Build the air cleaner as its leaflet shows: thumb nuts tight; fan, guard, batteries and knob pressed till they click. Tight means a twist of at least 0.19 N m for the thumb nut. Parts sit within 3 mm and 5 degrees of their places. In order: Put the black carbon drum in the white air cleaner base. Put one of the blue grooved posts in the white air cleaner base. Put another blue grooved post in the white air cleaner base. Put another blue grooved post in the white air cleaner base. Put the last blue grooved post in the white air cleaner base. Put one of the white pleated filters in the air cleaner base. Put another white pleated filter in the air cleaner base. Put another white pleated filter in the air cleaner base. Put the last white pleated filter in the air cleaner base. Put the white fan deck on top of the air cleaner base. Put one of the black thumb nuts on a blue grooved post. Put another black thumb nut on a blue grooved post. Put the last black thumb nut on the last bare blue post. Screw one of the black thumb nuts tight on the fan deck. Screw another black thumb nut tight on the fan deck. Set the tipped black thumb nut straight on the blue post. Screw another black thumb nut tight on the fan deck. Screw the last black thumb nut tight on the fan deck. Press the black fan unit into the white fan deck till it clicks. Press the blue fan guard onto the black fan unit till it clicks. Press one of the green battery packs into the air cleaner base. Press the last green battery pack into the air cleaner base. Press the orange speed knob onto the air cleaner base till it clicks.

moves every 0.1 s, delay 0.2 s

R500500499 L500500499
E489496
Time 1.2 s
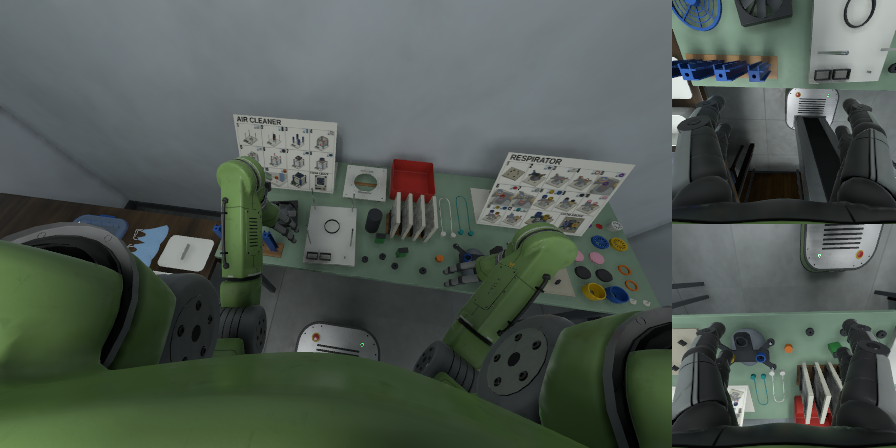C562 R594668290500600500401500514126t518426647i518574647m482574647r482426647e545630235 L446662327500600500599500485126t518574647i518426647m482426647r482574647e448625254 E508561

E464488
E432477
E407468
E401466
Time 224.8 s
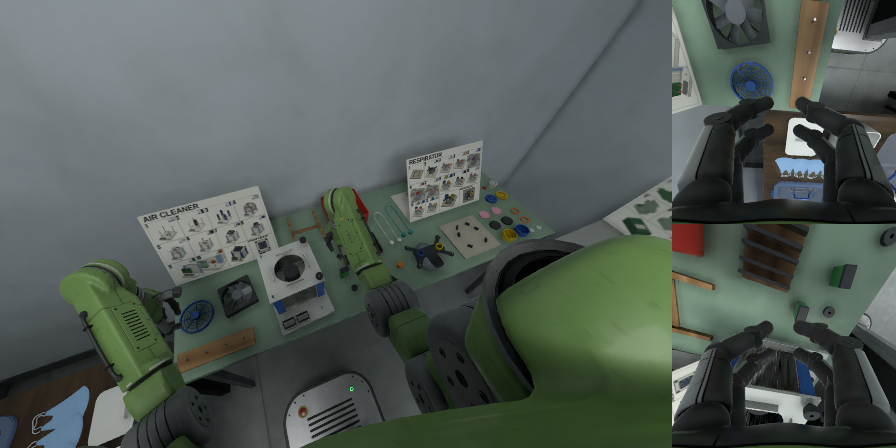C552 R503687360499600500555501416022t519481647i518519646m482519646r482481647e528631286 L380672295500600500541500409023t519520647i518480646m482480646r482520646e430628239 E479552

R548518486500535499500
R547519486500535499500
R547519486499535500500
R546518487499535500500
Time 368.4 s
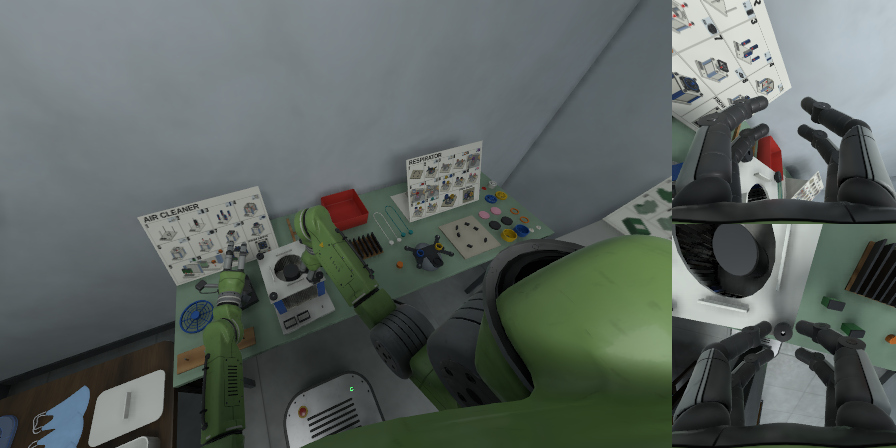C552 R482676334500600500577500564026t518479646i518521646m482521646r482479646e527621272 L416662346480502598515401505035t519526647i518474647m482474647r482525646e448647212 E479552

L498496499502485465500
L499497499503484464500
L500497499503482464500
L501498500503482464500
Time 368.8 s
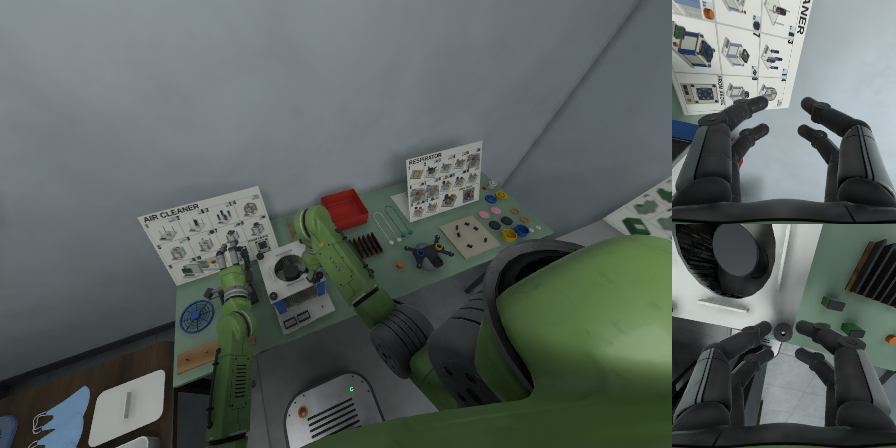C552 R482676334500600500577500564026t518479646i518521646m482521646r482479646e527621271 L415661346465512593469405501035t519526647i518474647m482474647r482525646e446649211 E479552

L502498501504482465500
L503499501504481465500
L504500501504480465500
L504501502503480465500
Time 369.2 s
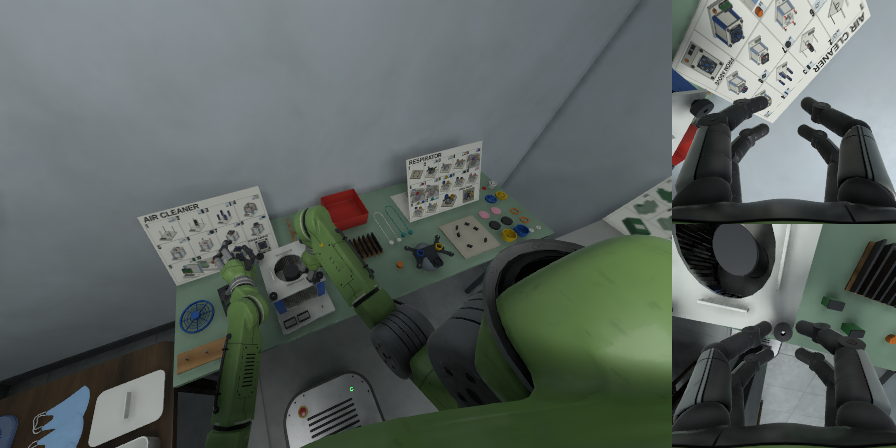C552 R482676334500600500577500564026t518479646i518521646m482521646r482479646e527621272 L415661346453529583428432483035t519526647i518474647m482474647r482525646e445650217 E479552

L504502503503479466500
L505502503503478466500
L506502503502477467500
L506502503501476468500
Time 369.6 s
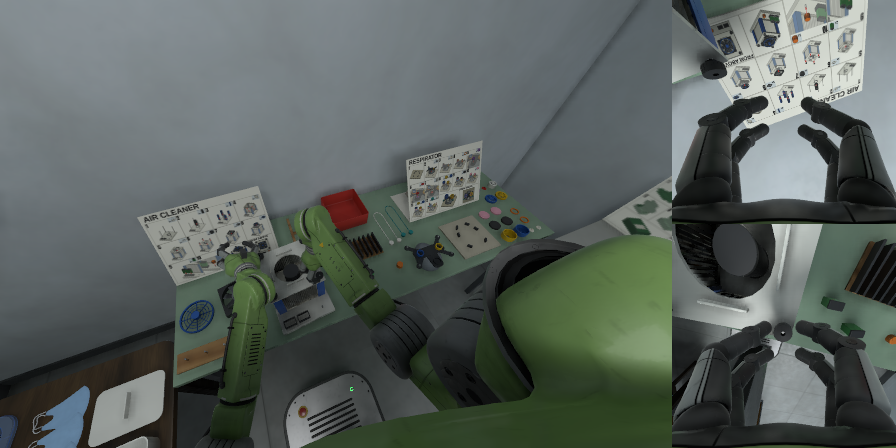C552 R482676334500600500577500564026t518479646i518521646m482521646r482479646e527621271 L417663347449550570414474456035t519526647i518474647m482474647r482525646e445649228 E479552

L506503504500475468500
L507503504499474469500
L508504504498474470500
L507504505496473470500
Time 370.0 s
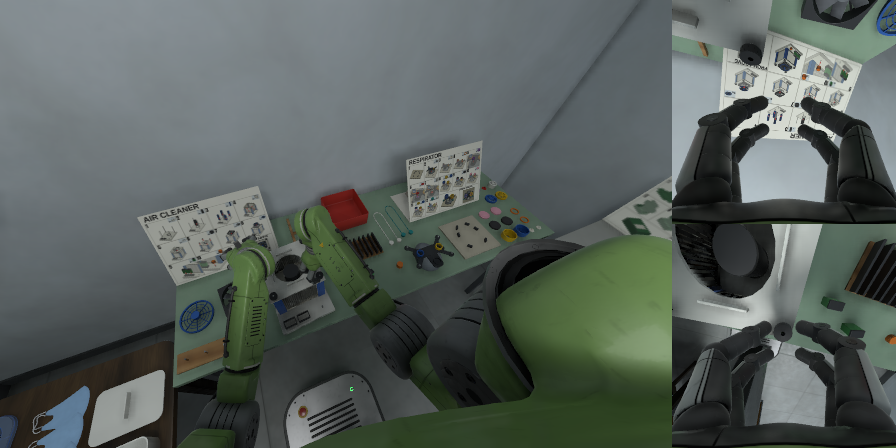C552 R482676334500600500577500564026t518479646i518521646m482521646r482479646e527621271 L419665348455571553432511427035t519526647i518474647m482474647r482525646e445646242 E479552

L507505505494472471500
L508505505492471472500
L509506505490471474500
L509505506488472475500
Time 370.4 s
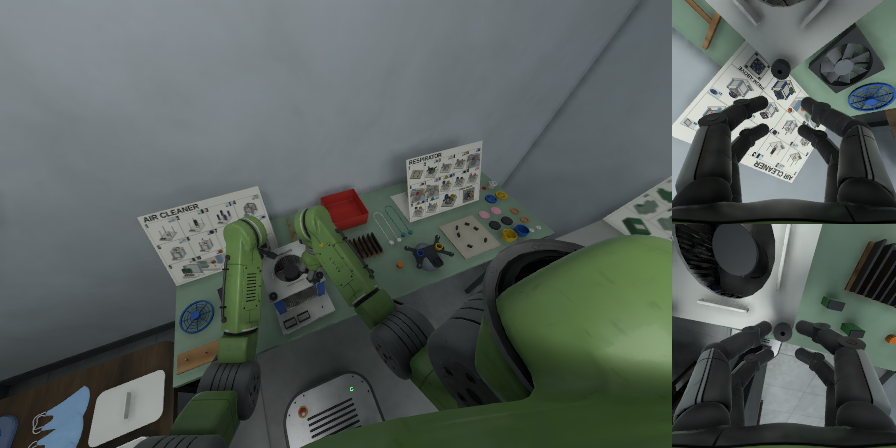C552 R482676334500600500577500564026t518479646i518521646m482521646r482479646e527621271 L423668350471590532474525407035t519526647i518474647m482474647r482525646e444640258 E479552

L508505506487475479500
L507505505488478483500
L506505503490484487500
L505504502492490491500
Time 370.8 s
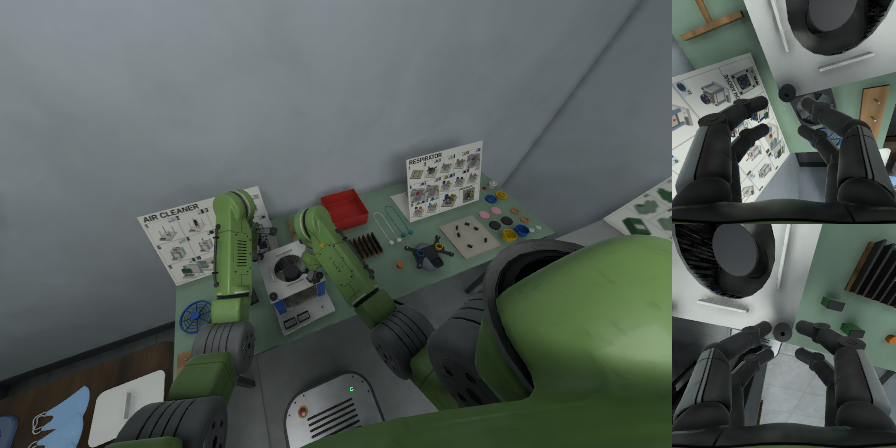C552 R482676334500600500577500564026t518479646i518521646m482521646r482479646e527621271 L427671352492599508516509402035t519526647i518474647m482474647r482525646e440631273 E479552

L503506500495495495500
L501510499
L500510498
L500505499
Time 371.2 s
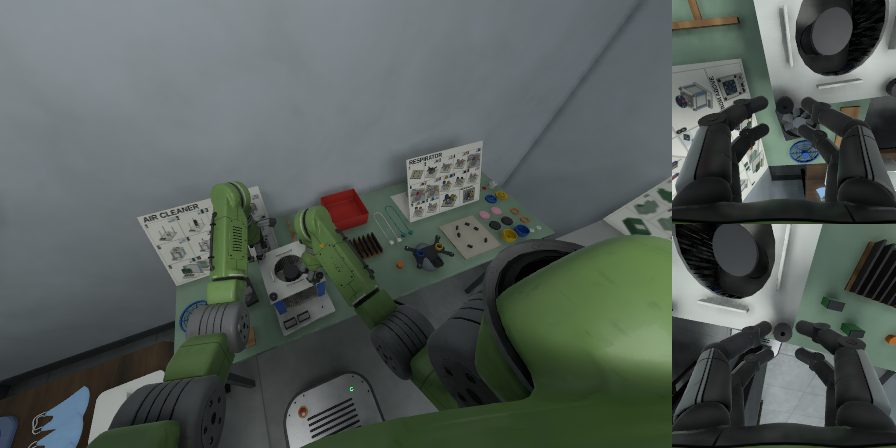C552 R482676334500600500577500564026t518479646i518521646m482521646r482479646e527621271 L429674352501600499526499404035t519526647i518474647m482474647r482525646e438627278 E479552

L500501499
hold
hold
R501506499500488500500 L501505499500484500500t500494500i500506500m500505500r500495500
R501512499500479500500t500507498i500490497m500490497r500509497 L502511499500470500500
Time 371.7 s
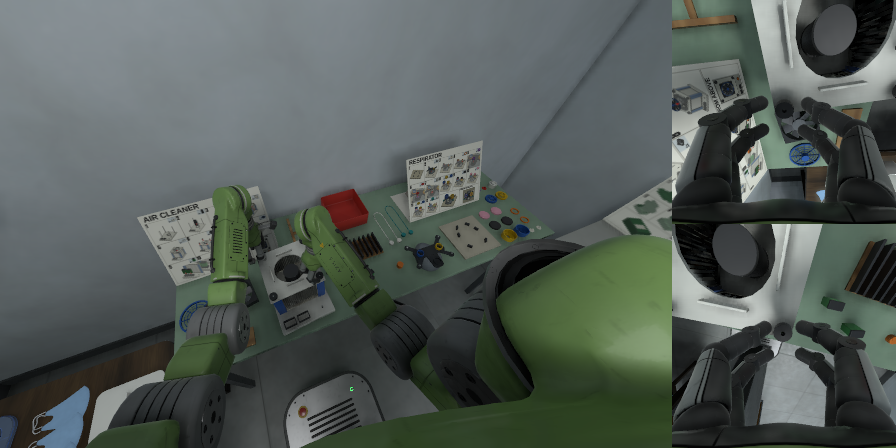C552 R482676334500600500577500564026t518479646i518521646m482521646r482479646e527621271 L429676353501600500526500403035t519526647i518474647m482474647r482525646e438628277 E479552

R501514499500483500500t500502500i500498500m500498500r500501500 L502513499500476500500t500494500i500506500m500505500r500495500
R500510499t500505498i500493498m500493498r500507498 L501510499501490500500t500498499i500502499m500502499r500499499
R500505499t500512495i500483493m500483493r500518493 L500506498t500493498i500510497m500510497r500490497
R500501499t500501500i500499500m500499500r500501500 L500503498t500499500i500501500m500502500r500498500
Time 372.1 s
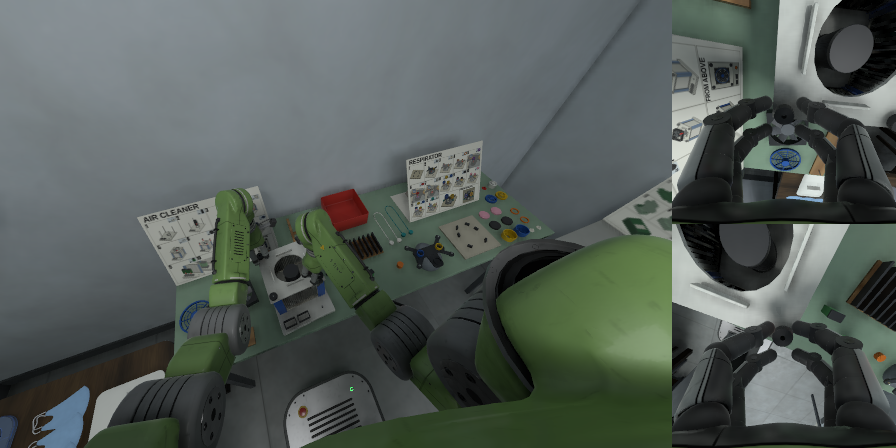C552 R483680334500600500562500578018t518483646i518516645m482516645r482483645e527622271 L429680353500600500553499415023t519519647i518480647m482479647r482521646e438629277 E479552

Rt500494503i500507503m500507503r500493503 Lt500497499i500505499m500505499r500495499
Rt500491504i500512505 Lt500502501i500497502m500498502r500502502
Rt500496502i500506502m500506502 Li500498501m500498501
R500500499r500498501 Li500497501
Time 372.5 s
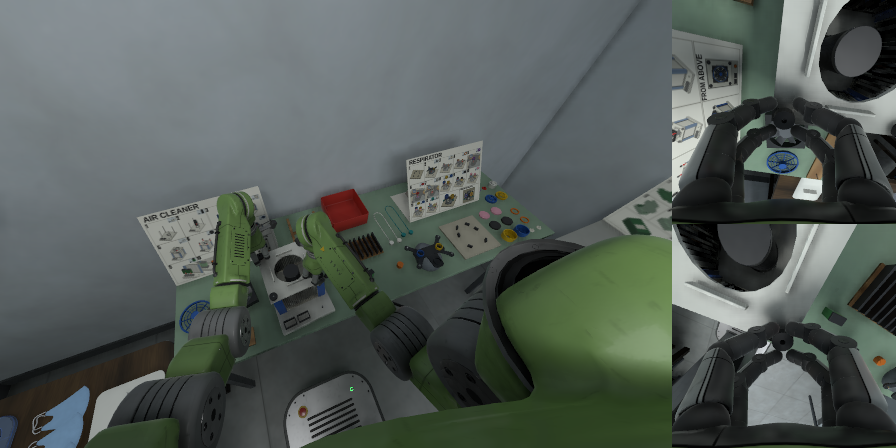C552 R483681334500600500562500578015t518484646i518514645m482514645r482486645e527622271 L429681353501600500553500415015t519516646i518485646m482484645r482516645e438630276 E479552

Lm500499500r500501500
hold
Rt500504499i500498500m500498500r500502500 Lt500497500i500503500m500503500r500497500
R501499499500501500500t500506499i500495500m500496500r500505500 L500499498500501500500t500495500i500506500m500505500r500495500
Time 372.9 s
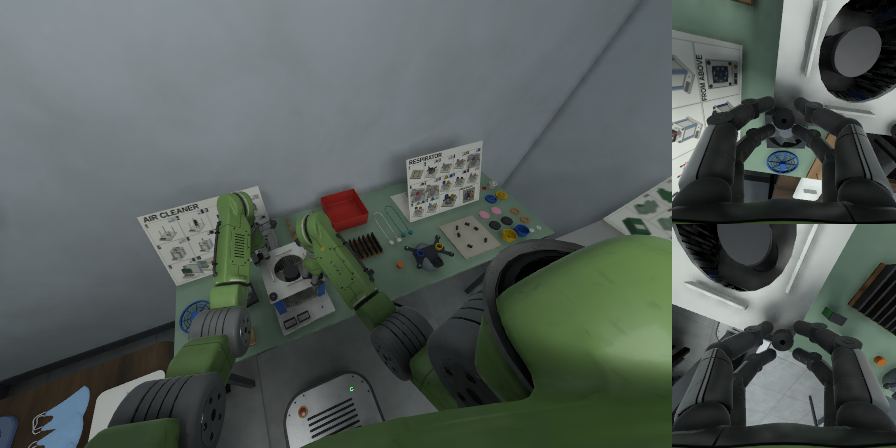C552 R482681334500600500562500578020t519482647i518518646m482518646r482483646e527622271 L429681353501600500553500415018t519517647i518483647m482483647r482517647e438630276 E479552

R501499499500505500500t500506500m500496500 L500499498500506500500t500495500r500495500
R500499499500523500500t500505500i500495500m500496500r500505500 L500499499500523501500t500495500i500506500m500505500r500495500
R500499499500541500500t500505500i500495500m500496500r500505500 L500499499500541501500t500495500i500506500m500505500r500495500
R500500499500551500500t500505500i500495500m500496500r500505500 L500499499500551500500t500495500i500506500m500505500r500495500
R501500499500553500500t500505500i500495500m500495500r500505500 L500499499500553500500t500495500i500506500m500505500r500495500
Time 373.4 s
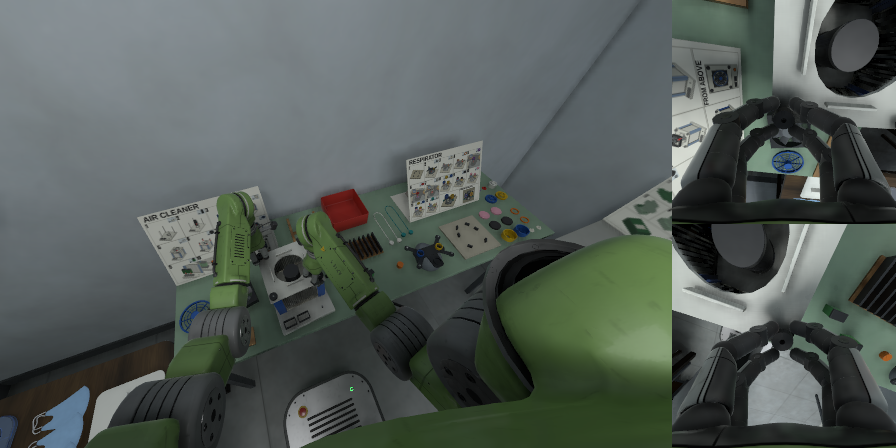C552 R482681334500600500578500563008t519489647i518513647m482513646r482488647e527623271 L429681353500600500534500406006t519511647i518489647m482488647r482512647e438630276 E479552

R501500499500554500500t500499500i500495500m500495500r500505500 L500499499500553500500t500496500m500505500r500494500
R500499499500553500500t500498500i500495500m500495500r500505500 L501499499500553500500t500497499i500505498m500504499r500496499
R500499499500553500500t500500499i500499500m500498500r500501500 L501499499500553500500t500488494i500518491m500516492r500484492
R500499499501553500500t500512495i500487493m500487493r500513493 L501499499500554500500t500479488i500530481m500528483r500471482
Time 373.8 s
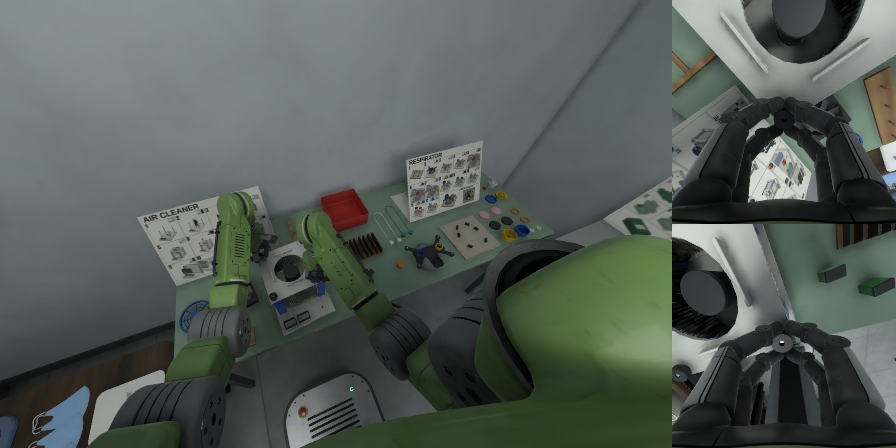C552 R483681334500600500600500492000t519491647i518507647m482508647r482493647e527627271 L429681353500600500460500408000t519507647i518493648m482493647r482507647e438629276 E479552

R501500499500554500500t500522489i500474484m500473484r500526483 L500499499500554500500t500473483i500538473m500535475r500463474
R501499500500553500500t500527484i500466475m500465475r500534475 L500499499500553500500r500465475e500500500
R500499501500553500500i500467476m500466476r500533476 L500499499500553500500t500477485i500535475m500532477
R501499501500553499500t500524485m500467477 L501500499500553501500i500536474
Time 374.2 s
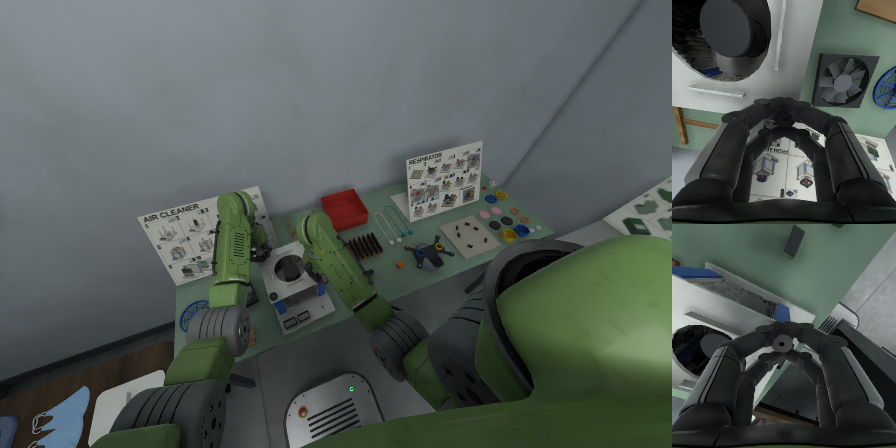C552 R483681334499600500567500426000t519495646i518505646m482506646r482496645e527631271 L429681353500600500408500462000t519503645i518496646m482497645r482504646e438628276 E479552

R501498501500554500500i500469478 L501500499500553501500
R502499501500554500500 L501500499500553500500
R502499500500553500500 L501500499500554500500
R502499500500553499500 L501499499501554500500t499476485
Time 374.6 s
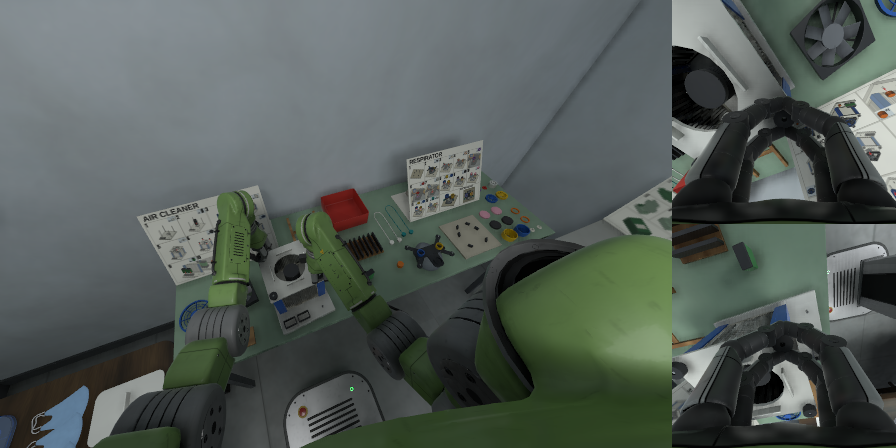C552 R482681334499600500497500400000t519496645i518504645m482506645r482497645e527633272 L429680353500600500407500536000t519503645i518495647m482497645r482506646e439627276 E479552

R502499500500553500500i500467477 L501499499500553500500
R503499500500554500500 L501499499500553500500
R502499499500554500500r500530478 L501499499500553500500
R502499499500553500500 L501499499501554500500
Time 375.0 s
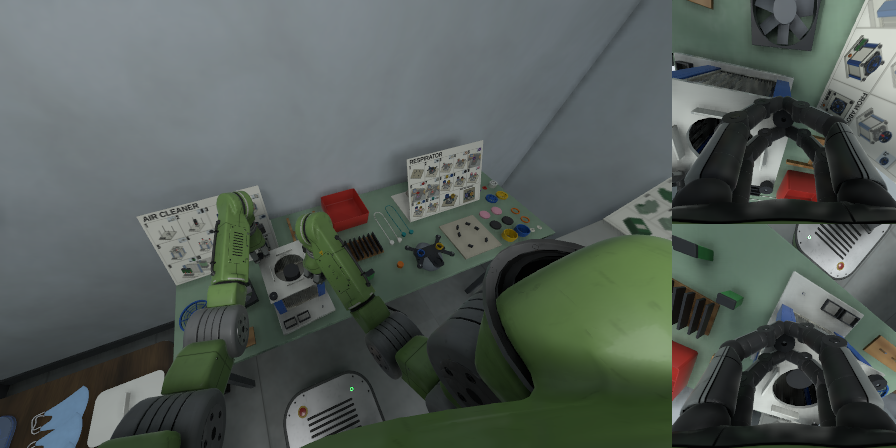C552 R482680334499600500429500430000t519495645i518504645m482505645r482498644e526636272 L429681352500600500457500590000t519503646i518495647m482497645r482506646e438625276 E479552

R501499499500553500500 L501499499501554500500
R501500499500553500500 L501499499500553500500
R501500499500553500500 L501499499500553500500
R501500499500553500500 L501499499500553500500
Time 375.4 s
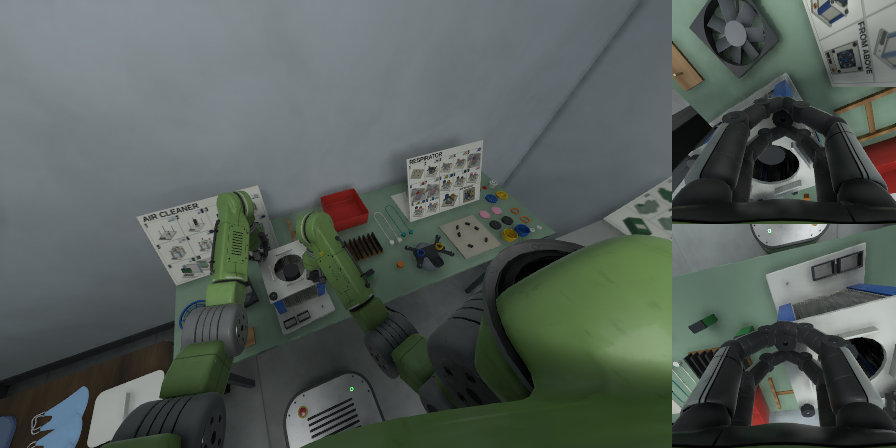C552 R483680334500600500400500499000t519496645i518503645m482506645r482498644e526639273 L429681353501600500532500595000t519503646i518495647m482497645r482506646e438623276 E479552

R500499499500554500500 L500499499501554500500
R500499500500553500500e498502503 L500499499501553500500e500499500
R500499500500553500500 L500499499500553500500
R501499501500550500500 L500499499500550500500
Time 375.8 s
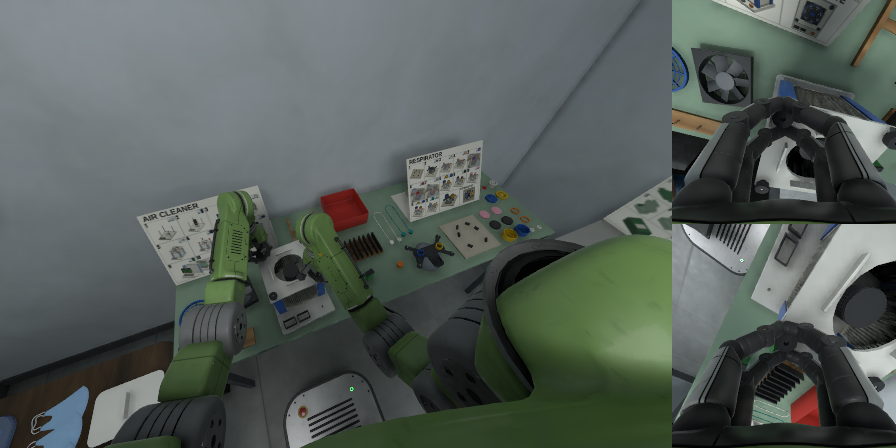C552 R483680334500600500427500568000t519495645i518504645m482506645r482497644e525642274 L429681353500600500589500547000t519503646i518495647m482497645r482506646e438622276 E479552

R501499501500532500500 L500499499500532500500
R501499501500513500500 L500499499500513500500
Lt500478486i500535476m500529480r500467478
Lt500483490i500529482m500523486r500473484
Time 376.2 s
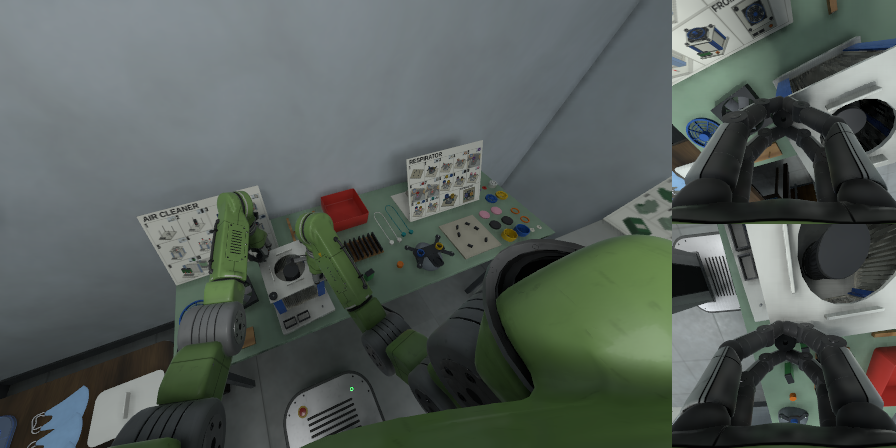C552 R482680334500600500476500597000t519495645i518504645m482506645r482497644e525643274 L429681352500600500600499491000t519504646i518495647m482497645r482506646e438621276 E479552

R502499500501495500500i500468477r500531478 L501499499500496500500i500528483
R502498500501475500500t499516490i500477485m500476485r500522486 L501498500500475500500t499490494i500519489m500515492r500482490
R501497500500452500500t499500498i500497496m500495496r500502497 L501497500500452500500t499503499i500502496m500499498r500499497
R501496500500439500500t499488501i500511501m500510501r500487502 L501496499500440500500t499512500i500489499m500488501r500511500
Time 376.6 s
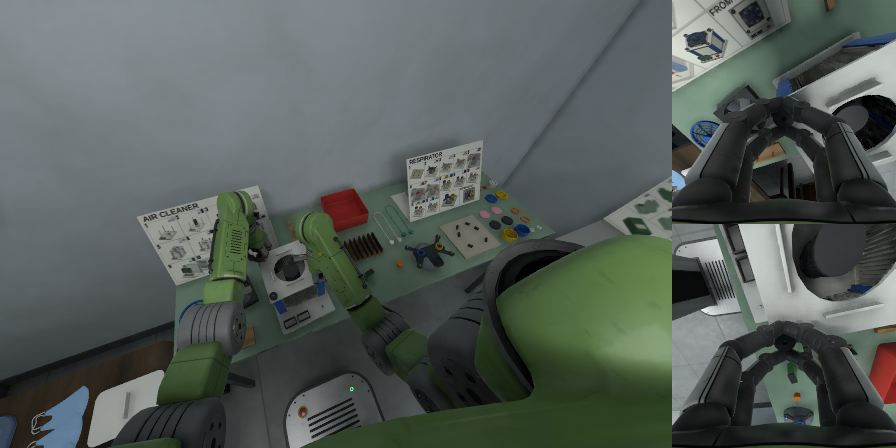C552 R483680334500600500471500596000t519495645i518504646m482506645r482497644e525642274 L429681352501600500600499496000t519504646i518495647m482496645r482506646e438621276 E479552

R502496499500436500500t500486502i500515502m500511501r500486502 L501495499500438501500t500512501i500487500m500488501r500512501
R502496499500437500500t500489502i500513502m500510502 L501496499500437501500
R501497499500437500500t500496501 L501496499500437500500m500495501
R500498499500437500500i500502500 L500497499500438500500r500502500
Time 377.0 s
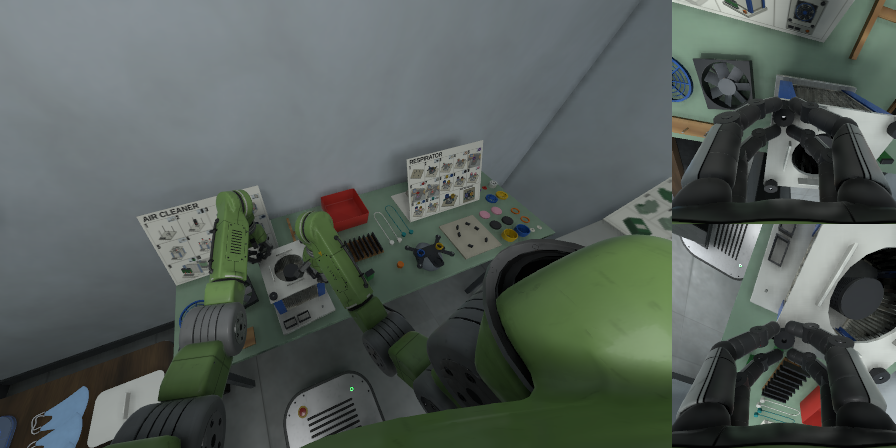C552 R483679334500600500409500542015t518484646i518515646m482515646r482486646e525639273 L429679352500600500570500572015t518516646i518485646m482485646r482515646e438623276 E479552

R500499499500437500500 L500499498500438500500
R499499499500438500500 L500500498500437500500
R500499498500438500500 L500499499500438500500
R501499498500438500500 L500499499500438500500
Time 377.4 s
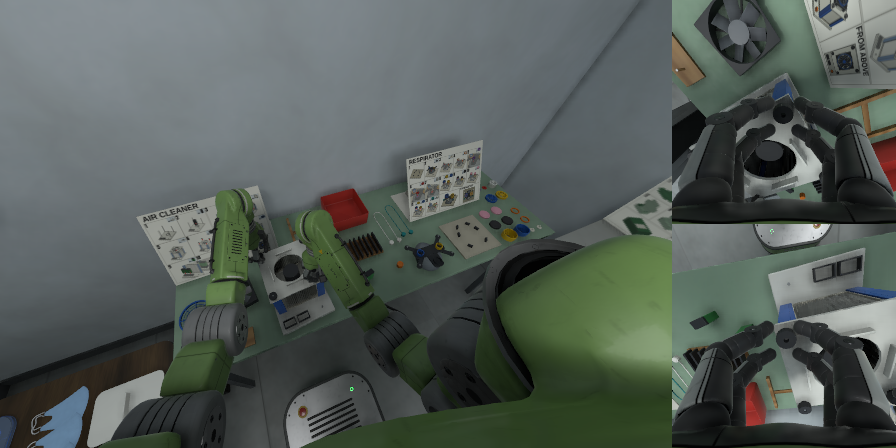C552 R483679334500600500411500455021t518482647i518519646m482518647r482482647e526636273 L429679352500600500487500599020t519518647i518482646m482482647r482518647e438625276 E479552

R501499499500438500500 L501499499500438500500
R500499499500437500500 L501499499500437500500
R500499499500437501500 L500499499500437500500
R500500499501438501500 L500500499500437500500
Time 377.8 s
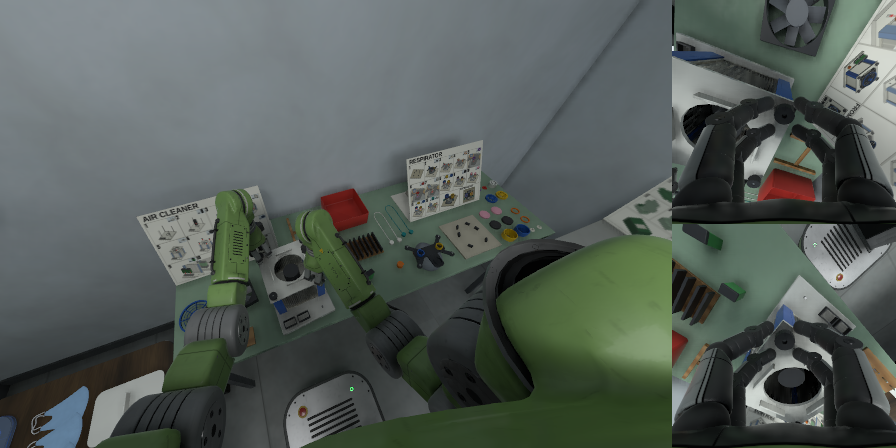C552 R483678334500600500479500402021t518482647i518518646m482518647r482482647e526632272 L429678353500600500415500553020t519518647i518482646m482482647r482518647e438627276 E479552

R500500499501438500500e501489498 L500499499500438500500
R500501498500437500500 L500500499500438500500
R501501499500437500500 L500502498500438500500
R501502499500438500500 L500503498500437500500
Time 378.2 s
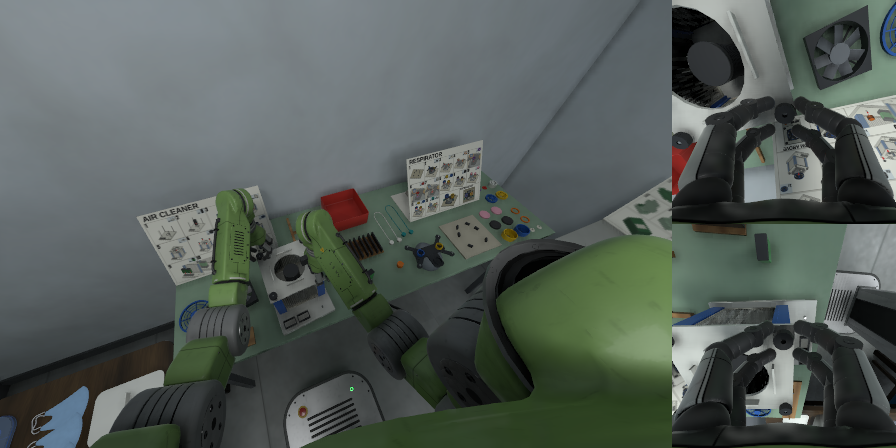C552 R482679334500600500563500422021t518482647i518518646m482518647r482482647e527628271 L429679353500600500406500467020t519518647i518482646m482482647r482518647e438628277 E479552

R500502499500438500500 L500502499501437500500
R500503499500438500500 L500502499501438500500
R500503499500438501500 L500502499500438500500
R501501499500441501500 L500501499500441500500
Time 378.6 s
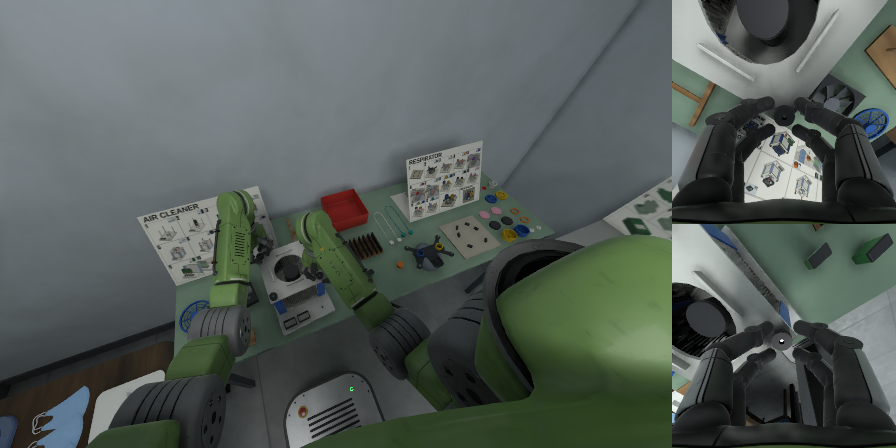C552 R482681334500600500600500500021t518482647i518518646m482518647r482482647e527625271 L429681352500600500467500406020t519518647i518482646m482482647r482518647e438630276 E479552

R501500499501448501500 L501501499500447500500
R500499499501465500500 L501499499501464500500
R500500498500482500500 L500499499501482500500
R500499499500493500500 L500499498500493500500
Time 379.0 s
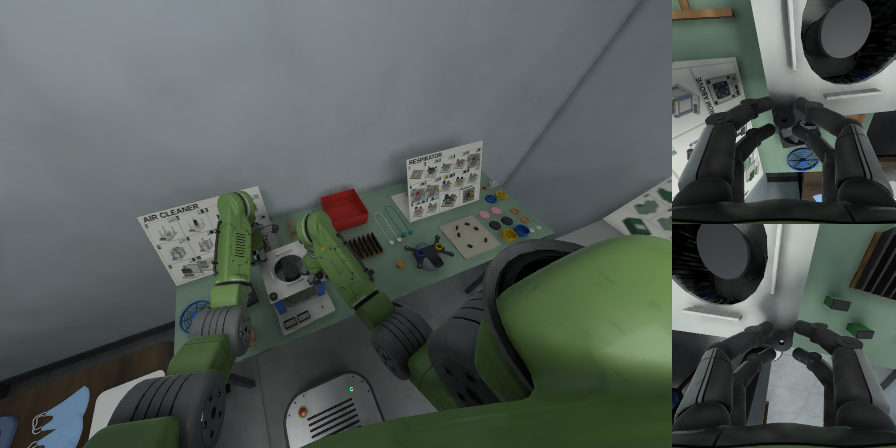C552 R483681334500600500568500574021t518482647i518518646m482518647r482482647e527623270 L429681353500600500548500412020t519518647i518482646m482482647r482518647e438630277 E479552

R500499499500497500500
R500499499
hold
L500499499
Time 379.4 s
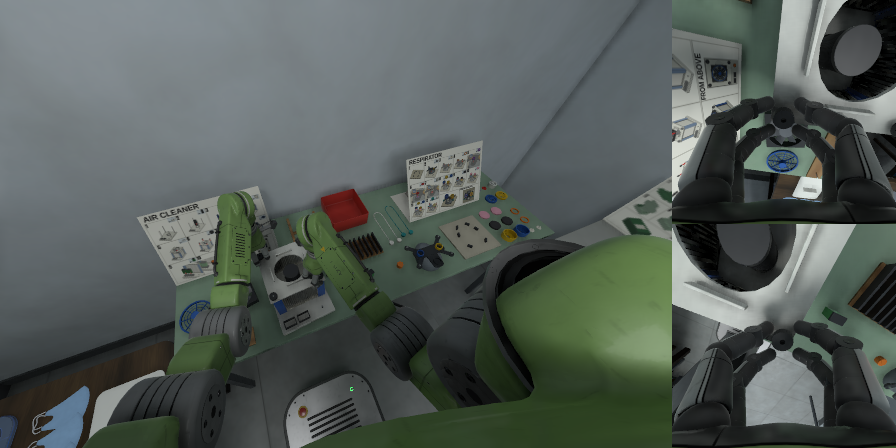C552 R482681334500600500562500578021t518482647i518518646m482518647r482482647e527622271 L429681352500600500553500415020t519518647i518482646m482482647r482518647e438630277 E479552

hold
Rt500503500i500498500m500497500r500503500 Lt500497500i500502500m500503500r500497500
R500499499500501500500t500506500i500496500m500495500r500505500 L500499499500501500500t500495500i500505500m500505500r500495500
R500499499500506500500i500496500m500495500r500505500 L500499499500505500500t500495500m500505500r500495500
R501499499500523500500t500506500i500496500m500495500r500505500 L500499499501523500500t500495500i500505500m500505500r500495500
R501500499500542500500t500505500i500496500m500495500r500505500 L500499499501542500500t500495500i500505500m500505500r500495500
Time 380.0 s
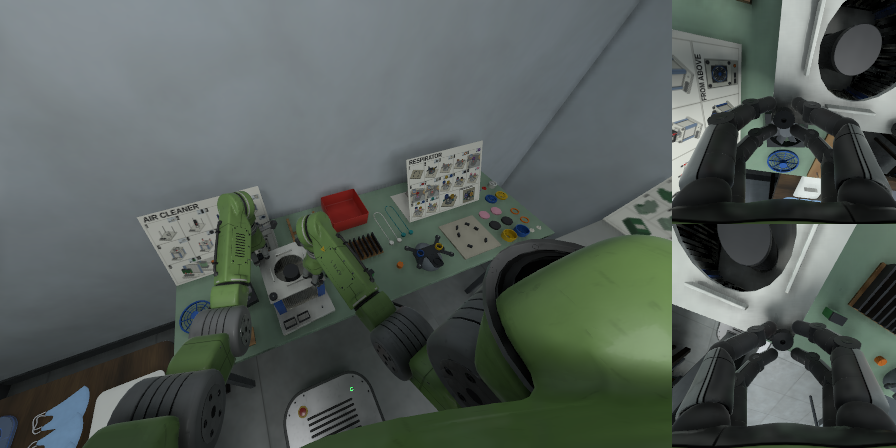C552 R482681334500600500565500576013t518487647i518515646m482514647r482486647e527623271 L429681353500600499551500414012t519514647i518485647m482486647r482514647e438630277 E479552

R501500499500552500500t500501500i500496500m500495500r500505500 L500499498500552500500t500495500i500505500m500505500r500495500
R500500499500554500500i500495500m500495500r500505500 L500500498499554500500t500495500i500505500m500505500r500495500
R500499499500554500500i500495500m500495500r500505500 L501500499500554500500t500495500i500505500m500505500r500494500
R500499499500555500500i500495500m500496500r500504500 L501499499500555500500i500505500m500504500
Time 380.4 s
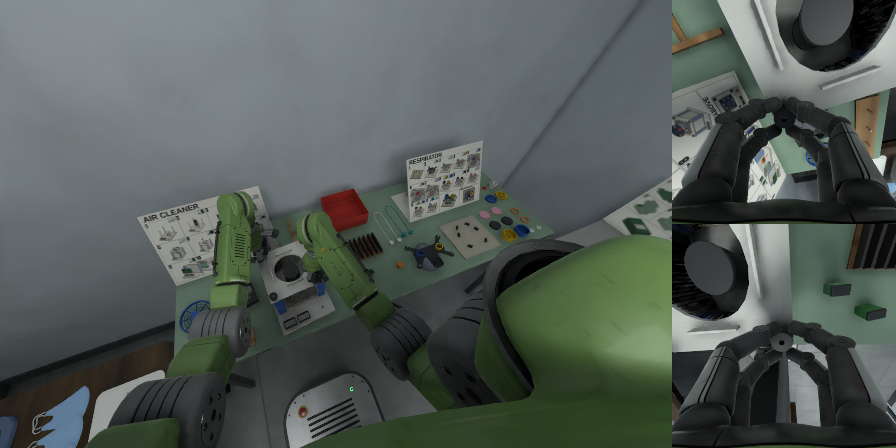C552 R483681334500600500598500520006t518489647i518511646m482508647r482492647e527626271 L429681353500600500486500401000t519507647i518491647m482492647r482508647e438630276 E479552

R501499499500555500500i500495500 L500498499500555500500t500493496i500510495m500510495r500490495
R500499500500554500500t500507498i500493497m500491496r500509496 L500499499500554500500t500484492i500522488m500522488r500477487
R500500500500554499500t500517492i500480489m500476487r500523487e498504502 L500500499500554500500t500475484i500535476m500535476r500464475
R500499500500554499500t500525486i500470479m500464476r500534477 L501499499500554500500t500474483i500536474m500537474r500463473
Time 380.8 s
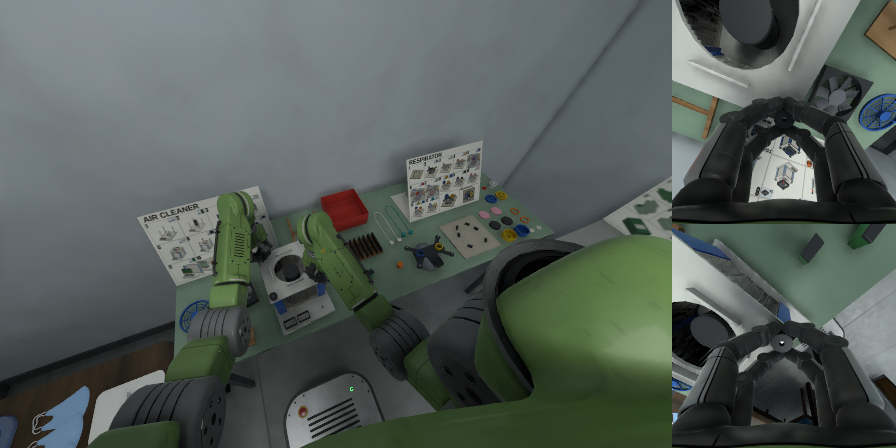C552 R483681334499600500578500437000t518492646i518504646m482506647r482495647e527629271 L429681353500600500415500447000t519504646i518494646m482495646r482505646e438629276 E479552

R501499500500554500500t500525485i500468477m500462473r500536474 L501499499500554500500t499476485i500534476r500463474
R501499500500555500500 L501499499500555500500m500535475
R501499501500555500500 L501499499500555500500
R502499501500554500500 L501499499501554500500
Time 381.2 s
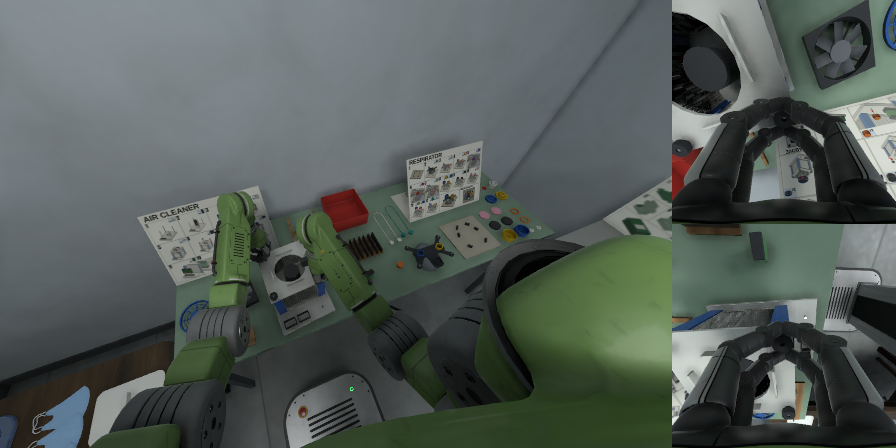C552 R483681334500600500521500402000t518494645i518503645m482506647r482496646e527632272 L429681353500600500401500512000t519502646i518495646m482496646r482505646e438628276 E479552

R502499500500554500500 L501499499501554500500
R502499500500555499500 L501499499500554501500
R502499500500554499500 L501500499500554501500t500475484
R502499499500554500500 L501499499500555500500
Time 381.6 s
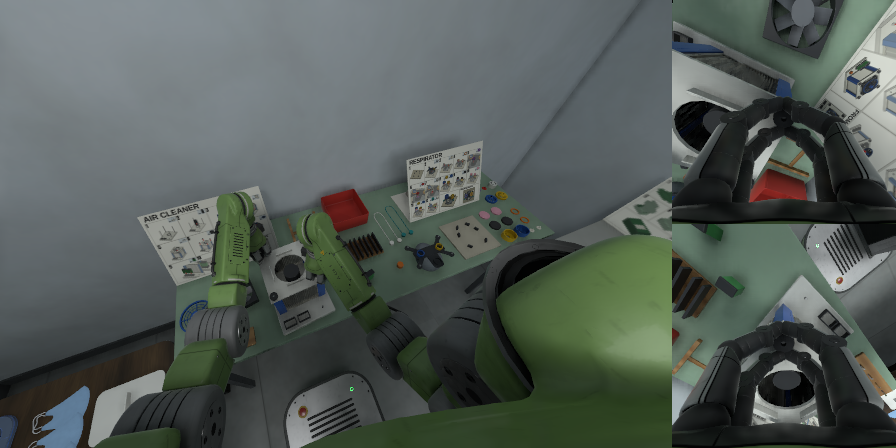C552 R482681334500600500447500415000t518494645i518503645m482506647r482496646e527635272 L429681352500600500437500578000t518503646i518494646m482496646r482505646e439627276 E479552

R502500499500554500500 L501499499500555500500
R502500499500555500500 L501499499501554500500
R502499499500555500500 L501499499501554500500
R501499499500554500500 L501499499500554500500e500498501
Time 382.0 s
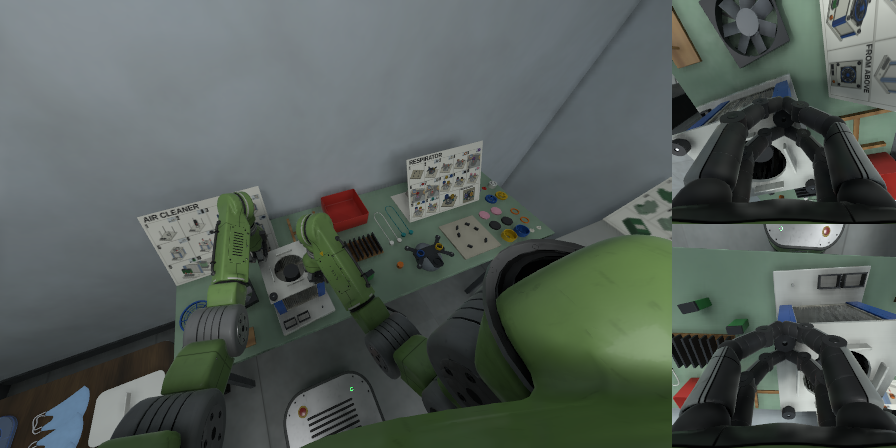C552 R483681334500600500403500477000t518494645i518503645m482506647r482496646e526638272 L429681352500600500511500599000t519503646i518494646m482496646r482505646e438625276 E479552

R500500499500554500500r500533476e498504503 L501499499500555500500
R500500500500554500500 L500499499500555500500
R500499500500554500500 L500499499500554500500
R501499500500554500500 L500500499500554500500
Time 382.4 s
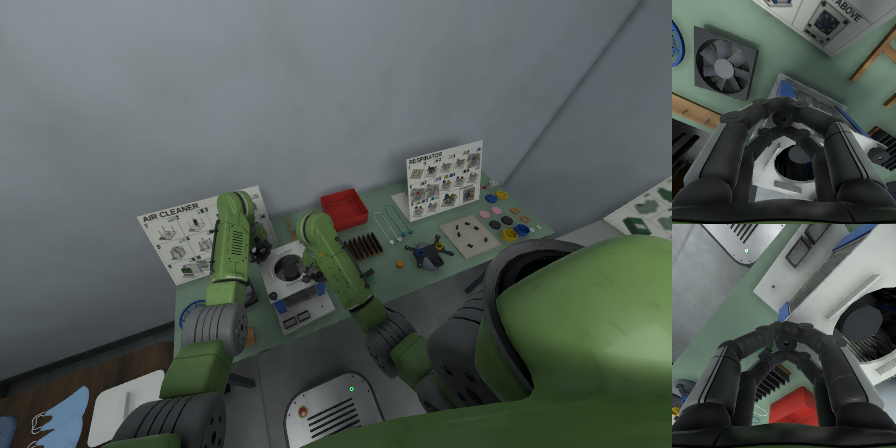C552 R483681334500600500420500560000t518494645i518503645m482505647r482499645e526640273 L429681353500600500583500556000t519503646i518494646m482496646r482505646e438624276 E479552

R501499501500555500500 L501499500500554500500
R501499501500551500500 L501499499501551500500
R501499501500533500500 L501499499501533500500t499480487i500531480m500529480r500469479
R502499501501513500500m500462472 L501499499500513500500i500530480m500529481r500469479e500501501
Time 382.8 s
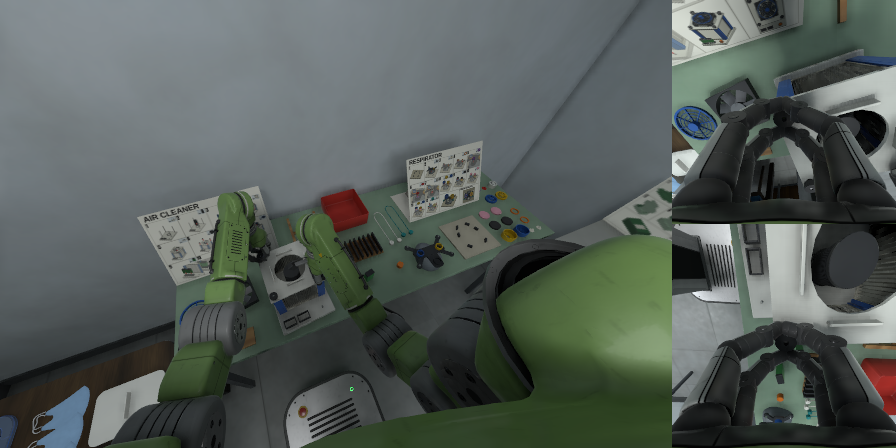C552 R482681334500600500480500598000t518494645i518503645m482506648r482499645e525643274 L429681353500600500599500486000t519502645i518495646m482498645r482505646e439622276 E479552

Lt499482489i500529482m500527483r500470481
L501500499500500500500t499484491i500525485m500523486r500474484
R502499500500496500500i500469478m500461472r500532477 L501499499500496500500
R502498500500476500500t500516491i500478486m500471481r500522486 L501498499500477500500t500491494i500518490m500516491r500482489
